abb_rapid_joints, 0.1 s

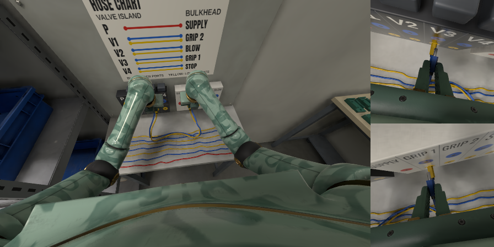R joints 31 1 -30 98 52 -129 78, 500 -87 163, 37 1 -93, 0 -100 0, 11. L joints 30 2 -29 99 51 -130 77, 500 97 163, 38 0 -93, 0 -100 0, 11. Torso joints 461. Base. Camera 100 -8 635, 53 -6 -84, -12 -99 0
T_ROB_R: MoveAbsJ [31.0,1.4,-30.4,98.3,51.5,-129.3,77.8], vmax, fine, tool0;
T_ROB_R: g_MoveTo 11.1;
T_ROB_L: MoveAbsJ [30.2,2.2,-29.5,99.4,51.2,-129.5,76.8], vmax, fine, tool0;
T_ROB_L: g_MoveTo 11.1;
Set_torso [461.5];
Set_base [0.0,0.0,0.0];

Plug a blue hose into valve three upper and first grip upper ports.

T_ROB_R: MoveAbsJ [31.2,1.5,-30.5,97.9,51.4,-128.9,77.6], vmax, fine, tool0;
T_ROB_R: g_MoveTo 0.2;
T_ROB_L: MoveAbsJ [30.3,2.2,-29.5,99.2,51.1,-129.3,76.7], vmax, fine, tool0;
T_ROB_L: g_MoveTo 0.0;
Set_base [-0.1,0.0,0.0];
